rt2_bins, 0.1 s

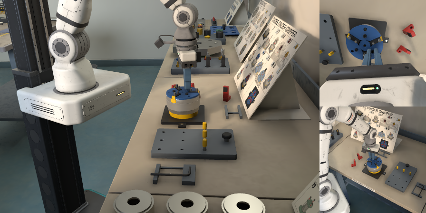R 457 132 102, 1 0 -100, -61 79 -1, 9. Base. Camera 981 -771 468, -53 75 -39, 83 56 -5

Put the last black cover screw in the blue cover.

0 128 128 128 128 128 125 200 128 128 128
